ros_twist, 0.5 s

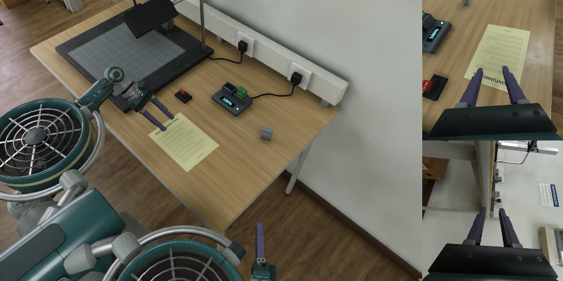R 422 -219 7, 76 66 0, 0 0 100, 30. L 476 249 36, 25 -66 -71, -93 -36 0, 45. Camera 147 -334 864, 38 42 -83, 71 -70 -3

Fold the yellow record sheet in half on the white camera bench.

right_twist: {linear: {x: 0.000, y: 0.000, z: -0.007}, angular: {x: 0.00, y: 0.00, z: 0.00}}
right_gripper: {position: 0.030}
left_twist: {linear: {x: 0.001, y: 0.002, z: -0.017}, angular: {x: 0.00, y: 0.00, z: 0.00}}
left_gripper: {position: 0.045}
